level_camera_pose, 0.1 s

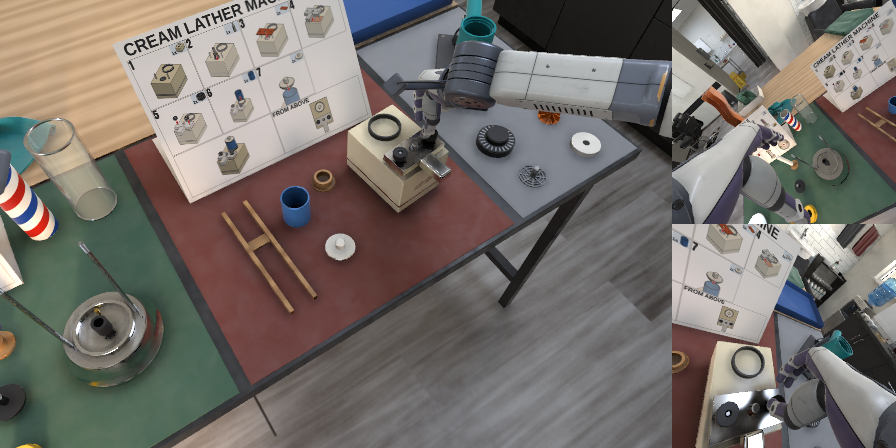R 157 650 627, 0 100 0, -9 0 100, 26, tips 21 27 124, 24 67 125, 6 68 125, -10 40 66, -21 39 60. L -311 385 201, 0 100 0, 54 0 -84, 96, tips 15 12 123, 21 -106 124, 4 -106 125, -13 -107 122, -28 -104 102. Camera 794, 0 84 54, 100 0 0
R539662407500600500491500600026t500500500i500500500m500500500r500500500l500500500 L422596300500600500554500416096t500500500i500500500m500500500r500500500l500500500

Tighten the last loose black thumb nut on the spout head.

R541663407500600500476500597024t491502499l500499500 L423596300500600500554500416096
